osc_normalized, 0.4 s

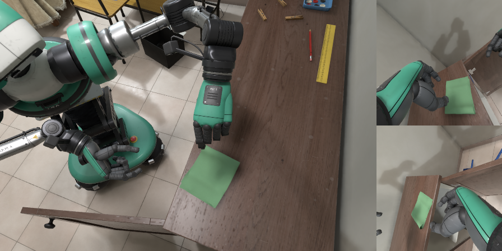R 508 199 882, 24 95 -18, 78 -30 -55, 26, tips 15 18 124, 15 75 125, 6 44 74, -10 40 66, -21 39 59. L 567 383 976, 12 -8 -99, -79 59 -15, 26, tips 15 -19 125, 15 -75 126, 7 -44 75, -10 -40 66, -21 -39 60. Camera 780 285 1454, -46 14 -88, 42 90 -8

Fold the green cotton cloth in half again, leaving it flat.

[-0.001, 0.000, 0.000, 0.000, 0.000, 0.000, 0.46, 0.000, 0.000, 0.000, 0.000, 0.000, 0.000, 0.000, 0.000, 0.000, 0.000, 0.000, 0.000, 0.000, 0.000, 0.000, 0.007, 0.027, -0.077, -0.004, 0.030, 0.223, 0.25, -0.001, 0.041, 0.000, 0.000, -0.043, 0.000, 0.000, 0.000, 0.000, 0.000, 0.000, 0.000, 0.000, 0.000, 0.000]
